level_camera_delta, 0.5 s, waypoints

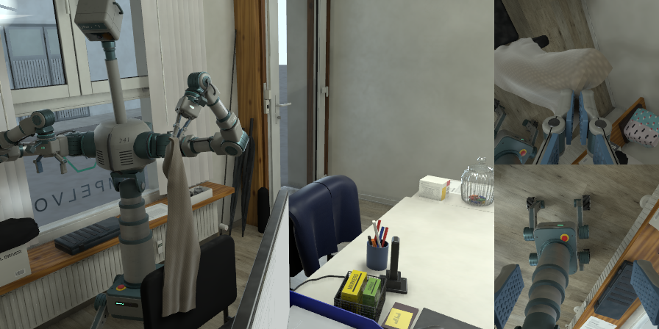R -787 473 1629, 0 100 0, -98 0 22, 96. L -249 301 1430, -35 78 -52, -75 -57 -34, 4. Base. Camera 1539, -1 27 96, 100 4 0

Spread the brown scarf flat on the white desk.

R500500500500500500500 L520393499487467526503 B500500500
